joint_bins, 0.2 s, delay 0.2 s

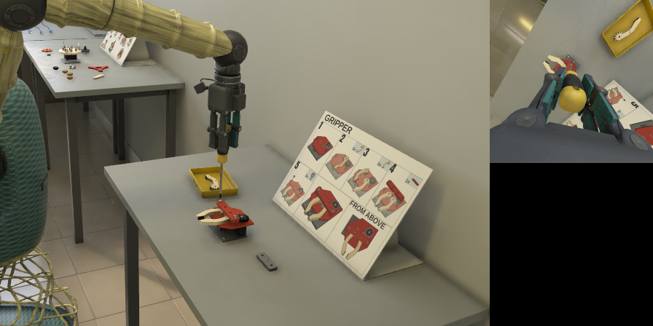R joints 158 20 30 100 -29 -71 75, 688 -143 241, 0 -1 -100, 67 75 -1, 31. Torso joints 404. Base. Camera 626 -1440 769, 8 91 -41, 100 -6 7

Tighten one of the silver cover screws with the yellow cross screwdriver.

117 141 147 129 111 118 55 0 128 128 128 128
